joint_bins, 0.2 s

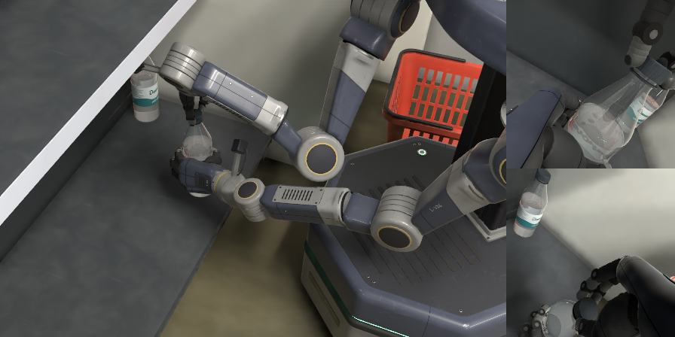R joints -26 42 48 92 -76 -115 76, 402 -359 245, 0 0 -100, -60 -80 0, 20, tips 15 26 125, 29 58 125, 7 63 125, -10 43 56, -22 42 51. L joints -56 36 12 32 95 -21 -33, 397 -367 122, -31 -89 -34, -94 34 -1, 48, tips 15 -10 124, 21 -73 125, 4 -74 126, -12 -77 122, -28 -75 109. Torso joints 31. Camera 776 730 1224, -30 -64 -70, -92 39 4

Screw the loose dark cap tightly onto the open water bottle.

127 142 142 118 114 128 144 14 128 128 128 128 128 128 128 128 128 128 128 128 128 128 128 128 128 128 128 128 128 128 89 128 128 128 128 128 128 128 128 128 128 128 128 128 128 128 128
